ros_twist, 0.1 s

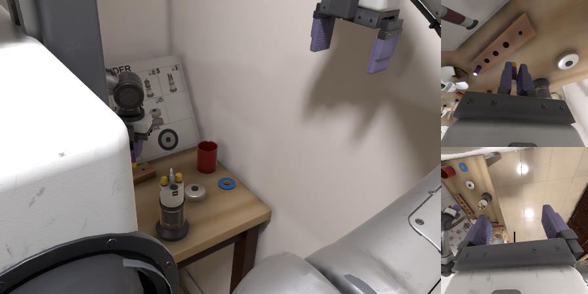R 527 39 508, 0 0 -100, 0 -100 0, 94. L 379 512 120, 1 0 -100, 69 -72 0, 13. Base. Camera 29 -279 692, 53 65 -55, 79 -61 5

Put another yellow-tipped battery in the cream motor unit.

right_twist: {linear: {x: 0.000, y: 0.000, z: 0.000}, angular: {x: 0.00, y: 0.00, z: 0.00}}
right_gripper: {position: 0.094}
left_twist: {linear: {x: 0.005, y: -0.203, z: 0.145}, angular: {x: 0.00, y: 0.02, z: 0.67}}
left_gripper: {position: 0.000}
cmd_vel: {linear: {x: 0.000, y: 0.000}, angular: {z: 0.00}}
